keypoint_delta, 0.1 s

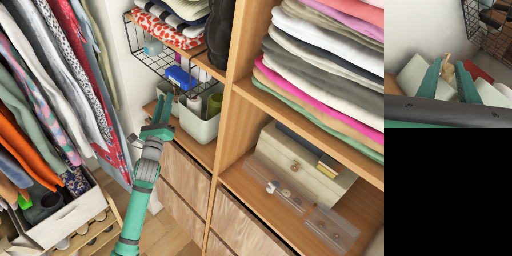R -85 688 736, 18 -30 94, 76 -57 -33, 30. Camera 797, 1 76 65, 100 -1 0

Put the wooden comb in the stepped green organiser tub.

R490507471499498500499499499
